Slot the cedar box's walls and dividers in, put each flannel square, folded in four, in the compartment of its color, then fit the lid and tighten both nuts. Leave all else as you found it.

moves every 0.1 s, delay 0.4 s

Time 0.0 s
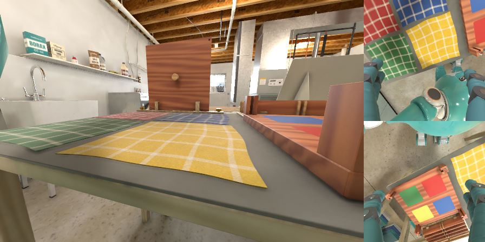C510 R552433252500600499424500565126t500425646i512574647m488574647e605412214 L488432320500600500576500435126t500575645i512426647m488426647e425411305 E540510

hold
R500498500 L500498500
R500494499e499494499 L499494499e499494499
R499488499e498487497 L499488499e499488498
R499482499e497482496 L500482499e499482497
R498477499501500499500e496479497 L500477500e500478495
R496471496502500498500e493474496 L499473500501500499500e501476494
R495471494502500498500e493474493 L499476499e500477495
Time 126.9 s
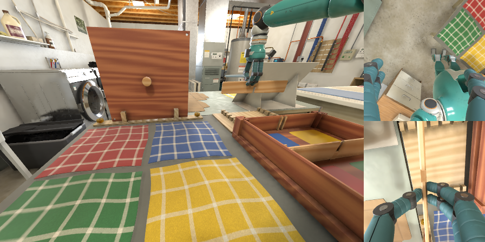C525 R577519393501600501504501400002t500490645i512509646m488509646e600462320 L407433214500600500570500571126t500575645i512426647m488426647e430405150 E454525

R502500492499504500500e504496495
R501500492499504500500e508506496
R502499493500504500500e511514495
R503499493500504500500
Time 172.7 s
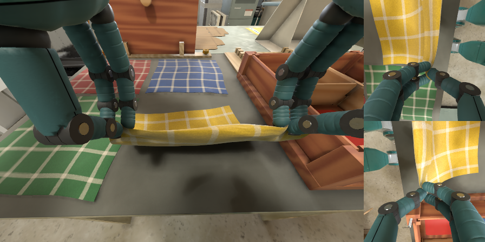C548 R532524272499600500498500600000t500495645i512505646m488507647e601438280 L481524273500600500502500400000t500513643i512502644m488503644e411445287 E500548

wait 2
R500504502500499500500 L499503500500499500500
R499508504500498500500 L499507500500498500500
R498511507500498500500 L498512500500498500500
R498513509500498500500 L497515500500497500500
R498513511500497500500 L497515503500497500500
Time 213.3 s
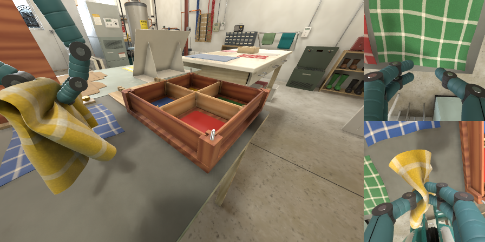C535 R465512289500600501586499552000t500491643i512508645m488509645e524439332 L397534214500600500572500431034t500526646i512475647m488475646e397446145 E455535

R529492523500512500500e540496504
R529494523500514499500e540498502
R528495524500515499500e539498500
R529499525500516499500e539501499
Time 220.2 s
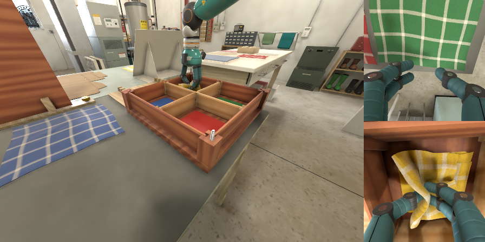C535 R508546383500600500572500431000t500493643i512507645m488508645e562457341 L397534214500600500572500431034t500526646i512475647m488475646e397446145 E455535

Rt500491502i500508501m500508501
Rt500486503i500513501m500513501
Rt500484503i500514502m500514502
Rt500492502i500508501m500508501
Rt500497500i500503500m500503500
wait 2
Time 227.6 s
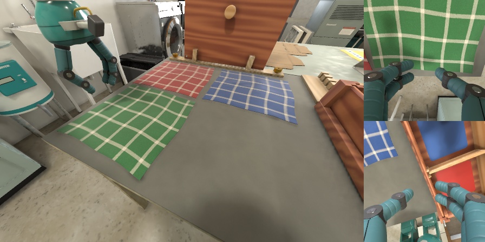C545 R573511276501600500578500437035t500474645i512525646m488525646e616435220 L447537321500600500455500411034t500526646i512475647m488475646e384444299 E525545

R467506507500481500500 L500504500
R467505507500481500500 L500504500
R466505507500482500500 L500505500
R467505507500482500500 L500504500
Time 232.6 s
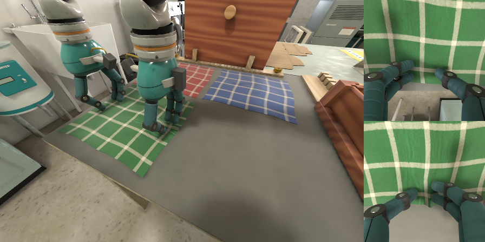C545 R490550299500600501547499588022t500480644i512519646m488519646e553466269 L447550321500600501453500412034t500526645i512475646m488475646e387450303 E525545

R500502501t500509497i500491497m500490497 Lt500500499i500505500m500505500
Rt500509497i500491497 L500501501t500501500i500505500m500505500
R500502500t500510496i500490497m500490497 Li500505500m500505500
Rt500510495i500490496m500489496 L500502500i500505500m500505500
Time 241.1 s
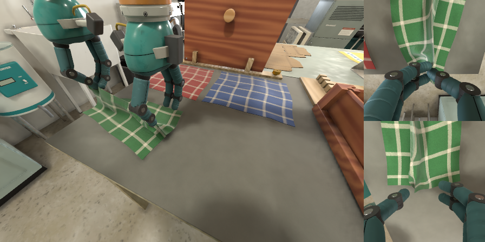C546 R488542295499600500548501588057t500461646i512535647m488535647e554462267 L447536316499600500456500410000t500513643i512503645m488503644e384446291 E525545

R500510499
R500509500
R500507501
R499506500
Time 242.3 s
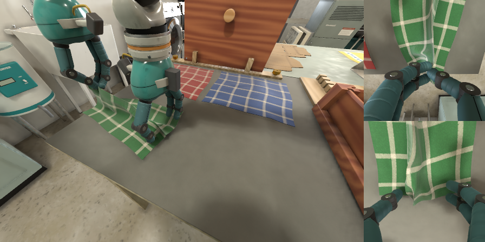C546 R487551295499600500548500588070t500456646i512543647m488543646e552468266 L447536316500600500456500410000t500513643i512503645m488503644e384446291 E525545

R496501502t500505500i500495500m500495501
Rt500505500i500495500m500495500
R499500500t500505500i500495500m500495500
Rt500505500i500495500m500495500
Rt500505500i500495500m500495500
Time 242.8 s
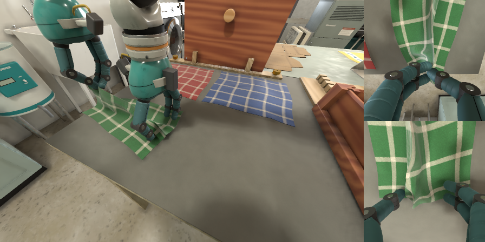C546 R486551296499600500548501588060t500461646i512538647m488538647e550468267 L447536316499600500456500410000t500513643i512503645m488503644e384446291 E525545

Rt500505500i500495500m500495500
Rt500505500i500494500m500494500
Rt500506500i500494500m500494500
Rt500506500i500494500m500494500
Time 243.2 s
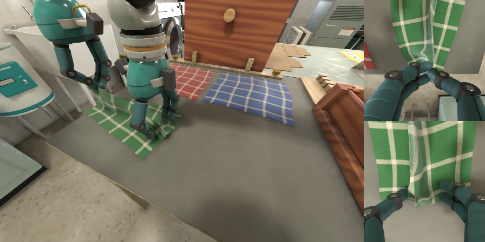C546 R485552296499600500548500588048t500467646i512532647m488532647e549468267 L447536316500600500456500410000t500513643i512503645m488503644e384446291 E525545

Rt500506500i500494500m500494500
Rt500506500i500494500m500494500
Rt500506500i500494500m500494500
Rt500506500i500494500m500494500
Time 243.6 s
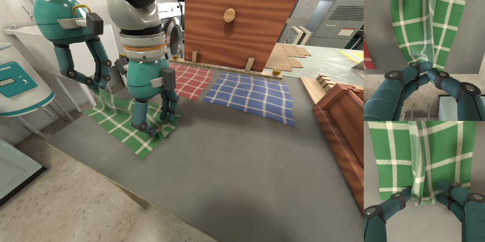C546 R485552296499600500548500588035t500473646i512525647m488526647e549468267 L447536316500600500456500410000t500513643i512503645m488503644e384446291 E525545

Rt500506500i500494500m500494500
Rt500506500i500494500m500494500
Rt500506500i500494500m500494500
Rt500506500i500494500m500494500
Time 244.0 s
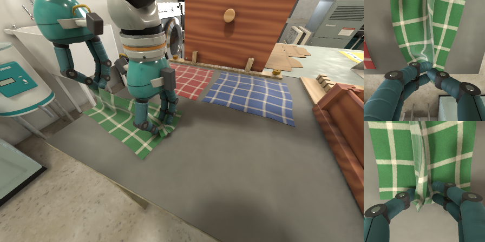C546 R485552296499600500548500588021t500481646i512518647m488519647e550468266 L447536316500600500456500410000t500513643i512503645m488503644e384446291 E525545

Rt500506500i500494500m500494500
Rt500506500i500494500m500494500
Rt500506500i500494500m500494500
Rt500506499i500493499m500493499
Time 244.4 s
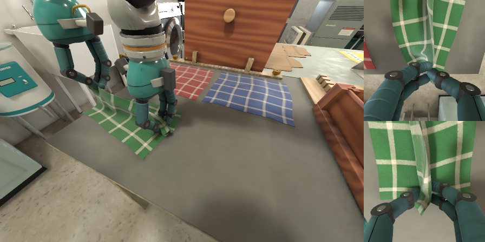C546 R485552296499600500548500588006t500488646i512512647m488512647e550468266 L447536316500600500456500410000t500513643i512503645m488503644e384446291 E525545

Rt500506497i500494497m500494497
Rt500516492i500486494m500487494
Rt500525486i500480490m500480490
Rt500527484i500478488m500478489
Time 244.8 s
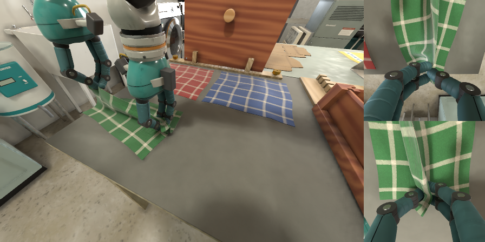C546 R485552296499600500548500588000t500493647i512507648m488507648e550468266 L447536316500600500456500410000t500513643i512503645m488503644e384446291 E525545

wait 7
R500496500 L500498500
R501492500 L500495500
R502488500 L501492500
R502486499 L501491500
R502485500500499500500 L501491500
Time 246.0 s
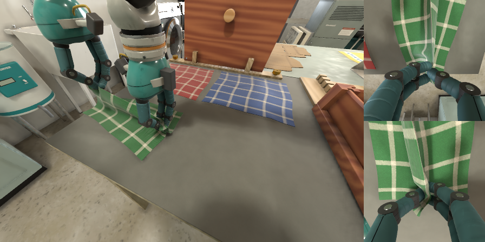C546 R485551296499600500548500588000t500494646i512506648m488505647e550468267 L447536316499600500456500410000t500513643i512503645m488503644e384446291 E525545

R503485501 L500490500
R503484500 L500490500
R502483500 L501491500
R502483500500499500500 L501491500
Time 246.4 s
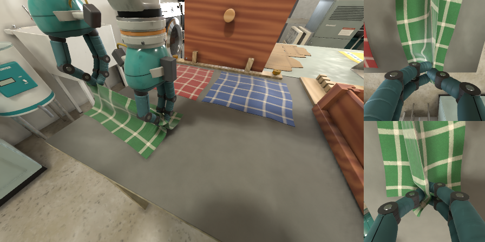C546 R486546296499600500547500588000t500494646i512506648m488505647e551464267 L447533316500600500456500410000t500513643i512503645m488503644e383445290 E525545

R502484500 L500491500
R502485500499499500500 L500490500
R502484500 L501490500
R502483500500499500500 L501490499
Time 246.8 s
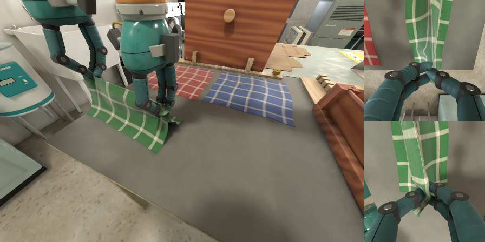C546 R487539296499600500547500589000t500494646i512506648m488505647e553460267 L447529316500600500456500410000t500513643i512503645m488503644e382443289 E525545

R502484500 L501491499499500500500
R502485500500499500500 L501492500
R502487501 L501493501
R501490500 L501494501
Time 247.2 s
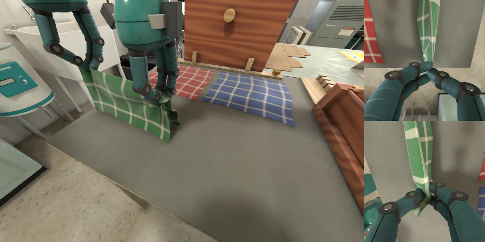C546 R488532296499600499545501589000t500494646i512506648m488505647e555456266 L447524316500600500456500410000t500513643i512503645m488503644e382442288 E525545

R500493500500499500500 L500495500
L500497500
R500499500
hold
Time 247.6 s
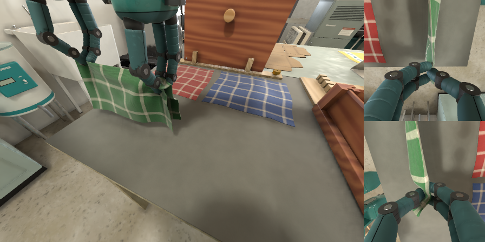C546 R489525296499600500544501590000t500494646i512506648m488505647e556453266 L448521316500600499456499410000t500513643i512503645m488503644e382441288 E525545

hold
hold
hold
hold
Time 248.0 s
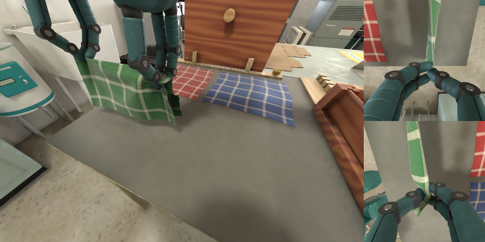C546 R489524296499600500543501590000t500494646i512506648m488505647e556452266 L448520316500600499456499410000t500513643i512503645m488503644e382441288 E525545

hold
hold
hold
hold
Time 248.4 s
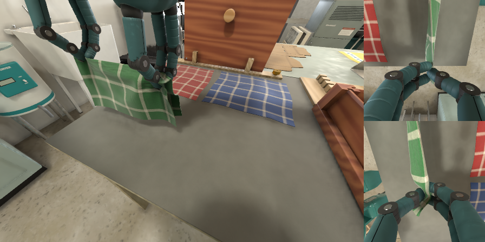C546 R489524296499600500543501590000t500494646i512506648m488505647e556452266 L448520316500600499456499410000t500513643i512503645m488503644e382441288 E525545

R507500501 L507500501
R515500503 L515499503
R523499506 L522498505e517499515
R528498507500499500500 L527498506500499500500
R530498506 L529498506
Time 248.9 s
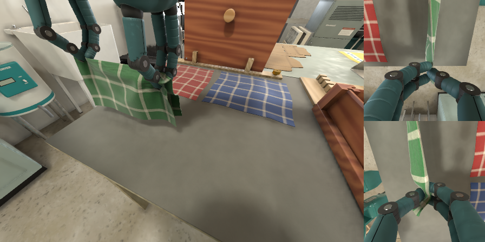C546 R489524296499600500543501590000t500494646i512506648m488505647e557452266 L448520316500600499456499410000t500513643i512503645m488503644e383441289 E525545

R530501505 L529500505500499500500
R530499506 L530499505
R530499504500499500500 L530499503501499500500
R530500502 L530499500
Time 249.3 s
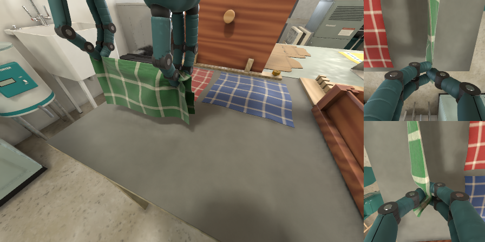C546 R500524298499600500543500591000t500494646i512506648m488505647e566452264 L459520318500600499457499410000t500513643i512503645m488503644e391442296 E525545

R531500501500499499500 L530499498e525499513
R530500499 L529500496500499499500
R530500497 L529500495
R530499497500499500500 L529498495500499500500
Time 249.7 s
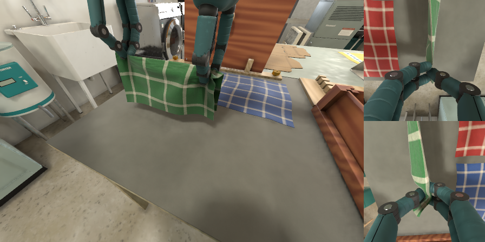C546 R513524301499600500542501591000t500494646i512506648m488505647e576452260 L472520320499600500458499409000t500513643i512503645m488503644e402444304 E525545

R531500497 L530500495
R531500497 L531501496
R531500496500499500500e520496485 L530500496
R531500496e520495485 L529500495500499499500
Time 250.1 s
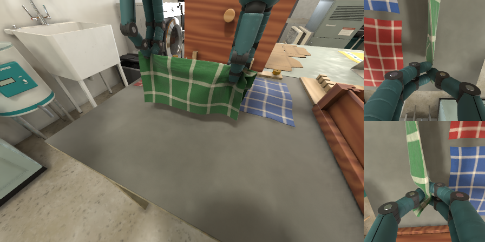C546 R526523300500600500541500591000t500494646i512506648m488505647e586451256 L485519319500600500459500409000t500513643i512503645m488503644e414444309 E525545

R530498496500499500500 L529500495
R528500495 L527502495500499500500e527500503
R524499496 L523500497
R518500497 L517500497
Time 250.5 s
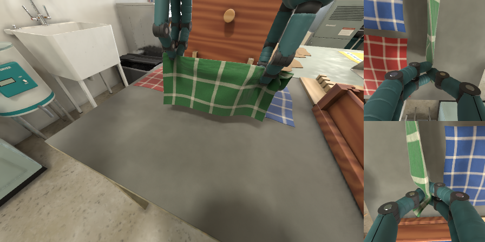C546 R540523299499600500540500592000t500494646i512506648m488505647e595450250 L498519317500600499460499409000t500513643i512503645m488503644e426445312 E525545

R513501498 L512501497
R507500499 L506500498
hold
R500500500 L500500500
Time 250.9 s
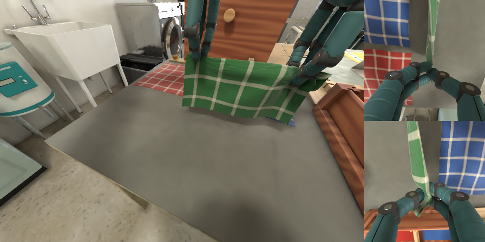C546 R551523297499600500539500592000t500494646i512506648m488505647e602450244 L509519315500600499461499408000t500513643i512503645m488503644e436445313 E525545

hold
L500500501500499500500
R500500500500499500500 E496500
E476503
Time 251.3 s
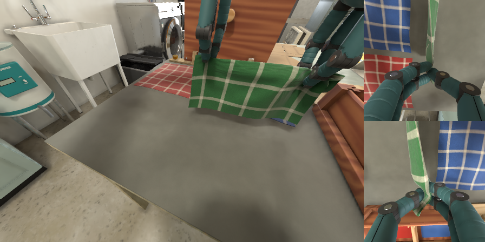C546 R554523297499600500539500592000t500494646i512506648m488505647e603450243 L512519315500600499461499408000t500513643i512503645m488503644e438446313 E525545

E447506
E421509
E413510
E427509
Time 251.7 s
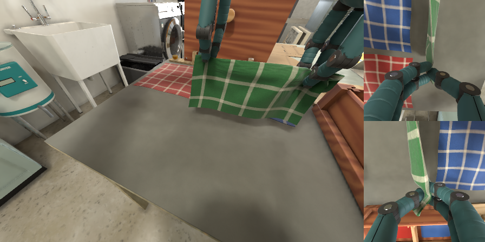C546 R554523297499600500538500592000t500494646i512506648m488505647e603450243 L512519315500600499461499408000t500513643i512503645m488503644e438446313 E524545

hold
hold
hold
hold
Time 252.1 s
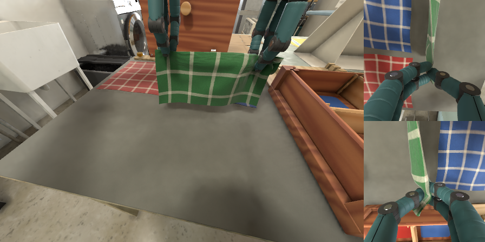C546 R537522312499600500518500598000t500494646i512506648m488505647e596448270 L492518320500600499482499402000t500513643i512503645m488503644e420445303 E506547

hold
hold
hold
R500503497 L500502496
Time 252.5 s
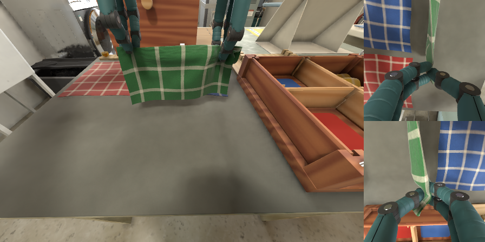C549 R518523318499600500496500600000t500494646i512506648m488505647e585450289 L472519316500600499503499400000t500513643i512503645m488503644e406446284 E500548

R500506493 L500505492
R501508489 L500508488
R501509487 L500510485
R500509486 L500511483
R500509486 L501510483
R500510486 L501510483
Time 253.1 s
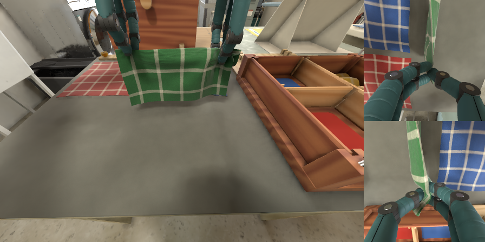C548 R520523314499600500497500600000t500494646i512506648m488505647e587448287 L474518313500600499502499400000t500513643i512503645m488503644e406444284 E500548

R500510486 L501511483
R500510487 L500511484
R500510487 L500511485
R500510486 L500512486
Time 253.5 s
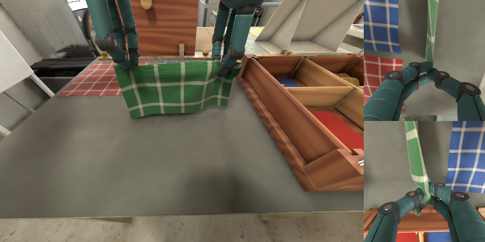C548 R520527308499600500497500600000t500494646i512506648m488505647e589450286 L474523306500600500502500400000t500513643i512503645m488503644e405446284 E500548

R500511486 L500513485
R500511486 L500513484
R500510487 L500513484e501503501
R500510487 L500513484
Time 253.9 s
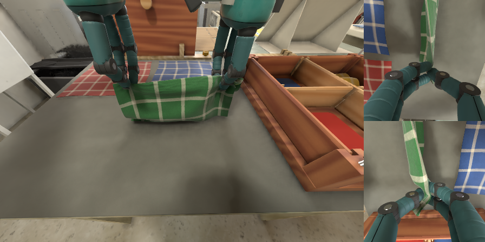C548 R520531302499600500497500600000t500494646i512506648m488505647e590452286 L475528299500600500502500400000t500513643i512503645m488503644e404448284 E500548

R500510487 L501512485
R501510487 L501512485
R501511487 L500512485
R501511487e499504500 L500512486
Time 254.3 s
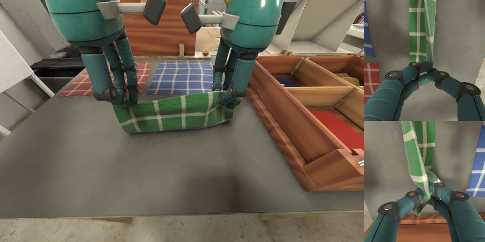C548 R520536296499600500497500600000t500494646i512506648m488505647e590455286 L475534292500600500502500400000t500513643i512503645m488503644e404450284 E500548

R501511487 L500512486
R501511487 L500513486
R501512487 L500514486
R501510489 L500513488
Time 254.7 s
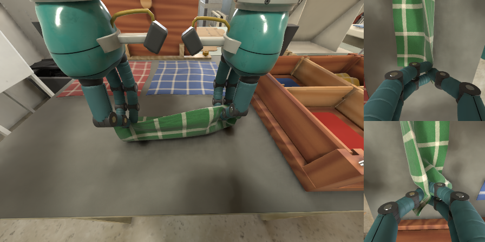C548 R520541290499600500497500600000t500494646i512506648m488505647e590457286 L475539285500600500502500400000t500513643i512503645m488503644e405454284 E500548

R501508490 L500511489
R500506492 L500509491
R500505495 L499507494
R500503497 L499503497
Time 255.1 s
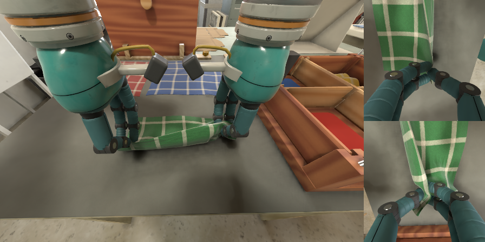C549 R519548286499600500496500600000t500494646i512506648m488505647e588463289 L474547280500600499504499400000t500513643i512503645m488503644e404461285 E500548

hold
hold
hold
hold
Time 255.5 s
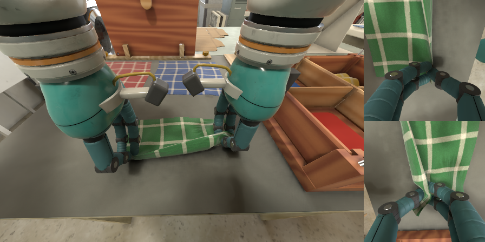C549 R519550283499600500496500600000t500494646i512506648m488505647e588464289 L474550277500600500504500400000t500513643i512503645m488503644e404463285 E500548

Rt500518489i500486492m500487492 Lt500487494i500506495m500506496
Rt500499496i500502497m500503497 Lt500499499i500489500m500489500
Rt500484499i500515499m500516499 Lt500509502i500482501m500478502
Rt500481500i500517500m500518500 Lt500512503i500476503m500476503
Ri500515501m500516501 Li500481502
Rt500494501i500507501m500507501 Li500490501m500492501
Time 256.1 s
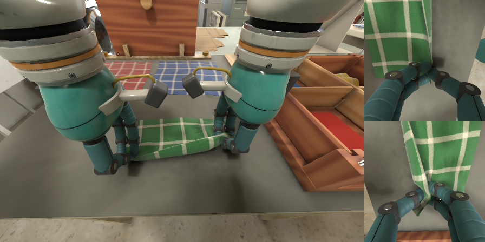C549 R519550283499600500496500600000t500494646i512506647m488505647e588464289 L474550277500600499504499400000t500513643i512502644m488502644e404463285 E500548

Ri500502500
hold
Rm500499500
hold
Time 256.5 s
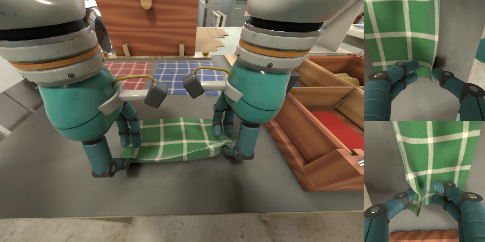C549 R519550283499600500496500600029t500476645i512522647m488523646e588464289 L473550277500600499504499400028t500523646i512479647m488478647e404463285 E500548

hold
R500500496 L500500495
R500500491 L500499490
R500500487 L500495487
R500499485 L499491486
R501498483 L497486490
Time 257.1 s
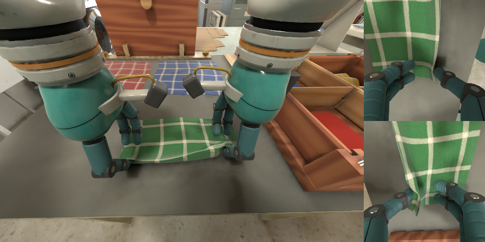C549 R519550283499600500496500600030t500476646i512523647m488523647e588464289 L474550276500600500504500400030t500524646i512477647m488477647e404463285 E500548

R500496483 L495483495
R500491487 L492484500
R500486491 L489486504
R499484496 L486488506
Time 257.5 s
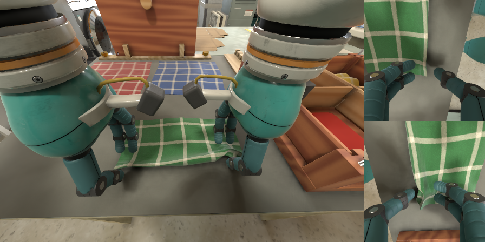C549 R519550276499600500496500600030t500476646i512523647m488523647e588465289 L473546271500600500504500400030t500524646i512477647m488477647e404462285 E500548

R498483500500502500500 L484490507
R498483504499505500500 L483490507
R497484507499509500500e499486500 L483490508e484485488
R496486508500510500500 L484491508
